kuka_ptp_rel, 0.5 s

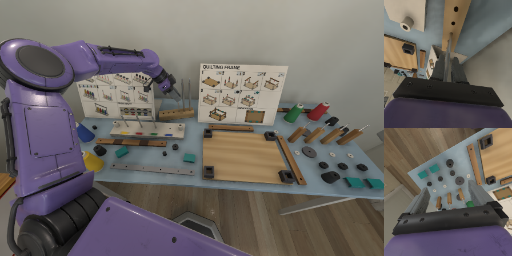R joints 150 60 45 78 65 132 141, 490 -462 1061, 0 0 -100, 0 100 0, 94. L joints 140 30 15 78 12 -64 -54, 622 271 936, 22 -44 -87, 89 45 0, 20. Torso joints 630. Base. Camera 123 24 1342, 61 21 -76, 32 -95 0

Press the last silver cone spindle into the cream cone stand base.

R: PTP_REL {A1 0.07, A2 0.07, A3 -0.03, A4 0.07, A5 -0.04, A6 0.02, A7 -0.01}
L: PTP_REL {A1 -3.22, A2 0.68, A3 0.16, A4 1.25, A5 -1.45, A6 4.69, A7 -3.20}
